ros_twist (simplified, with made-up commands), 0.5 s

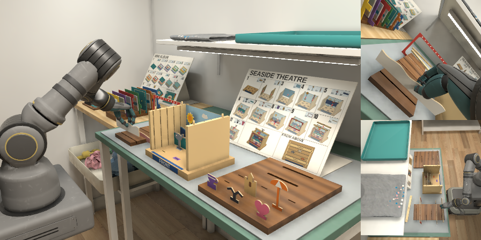R 463 287 79, 24 0 -97, 97 0 24, 0, tips 13 37 103, 18 47 105, 3 48 105. Base. Camera -33 -779 445, 55 78 -29, 81 -58 -2

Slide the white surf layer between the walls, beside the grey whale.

twist: {linear: {x: -0.033, y: -0.154, z: 0.170}, angular: {x: 0.00, y: 0.01, z: 0.02}}
gripper: {position: 0.000}
thumb: {thumb_x: 0.000, thumb_y: 0.000, thumb_z: 0.000}
index: {index_x: 0.000, index_y: 0.000, index_z: 0.000}
middle: {middle_x: 0.000, middle_y: 0.000, middle_z: 0.000}
cmd_vel: {linear: {x: 0.000, y: 0.000}, angular: {z: 0.000}}
